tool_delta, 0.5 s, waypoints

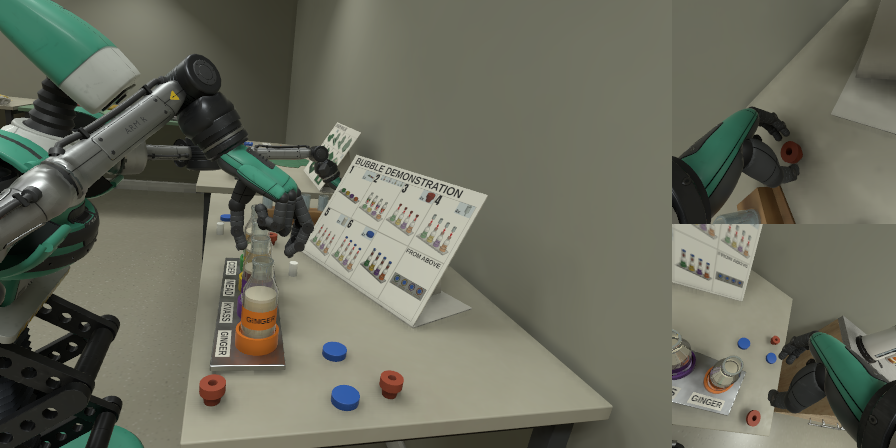R -70 214 558, 0 100 0, 100 0 5, 50, tips 15 14 124, 24 79 125, 6 79 125, -10 41 66, -21 39 59. L 74 389 1287, 0 100 0, -100 0 -6, 46, tips 15 -16 124, 24 -77 125, 6 -78 125, -10 -40 66, -21 -39 60. Base. Camera 1231, 4 30 95, 99 -12 0

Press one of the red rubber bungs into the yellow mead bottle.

R500500500500500499501t500500500i500500500m499500500r500500500l500500500 L499499511500500501484t500492500i500509500m501508500r500500500l500500500 B500500500
